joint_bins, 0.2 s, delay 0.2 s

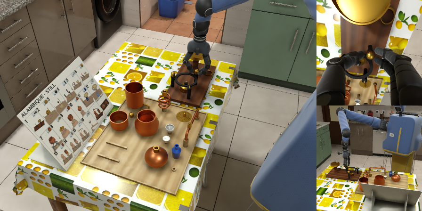R joints 118 40 -126 107 -67 14 -57, 750 -270 112, 0 0 -100, -86 -51 0, 28, tips 0 -26 177, 15 24 178, -15 25 178. Torso joints 580. Base. Camera -27 792 1046, 52 -53 -67, -71 -71 0

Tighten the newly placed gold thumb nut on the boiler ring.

126 129 130 128 127 127 71 46 128 128 128 128 128 128 128 128 128 130 128 128 128
